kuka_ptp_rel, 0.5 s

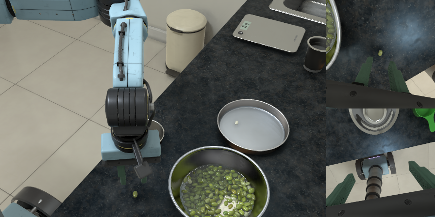R joints 111 39 -84 104 111 -104 69, 399 -159 1150, 0 0 -100, 0 -100 0, 110. L joints 93 35 -101 93 91 -81 4, 484 171 928, 0 1 -100, -80 -60 -1, 32. Torso joints 279. Camera 776 -208 1595, -36 62 -70, 86 51 1

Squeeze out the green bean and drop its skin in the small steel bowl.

R: PTP_REL {A1 -0.08, A2 0.04, A3 -0.04, A4 0.16, A5 -0.07, A6 0.11, A7 0.07}
L: PTP_REL {A1 -2.97, A2 -0.62, A3 -1.97, A4 -1.36, A5 -1.85, A6 4.07, A7 -0.84}
SET_torso({t1 1.0})
